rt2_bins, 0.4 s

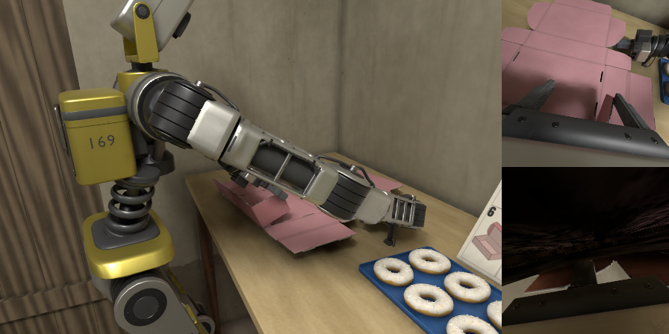R 581 -101 21, 21 91 -36, -97 23 0, 0. L 333 -10 114, 71 -2 -70, -3 -100 0, 110. Base. Camera -119 -773 477, 43 84 -32, 88 -47 -5

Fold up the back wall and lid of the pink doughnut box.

0 128 128 128 128 128 128 255 147 157 118 128 128 119 1 128 128 128
